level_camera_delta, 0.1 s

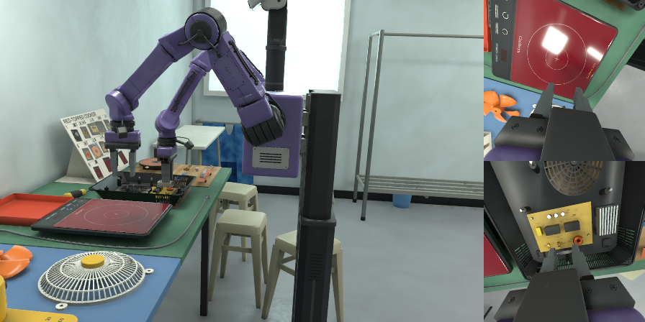R -260 431 1583, 0 100 1, 11 -1 99, 31. L -338 331 1267, 0 100 0, 100 0 6, 40. Base. Camera 510, 1 22 98, 100 -4 0

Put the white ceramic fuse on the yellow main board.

R499510474499500500470 L500500500 B500500500
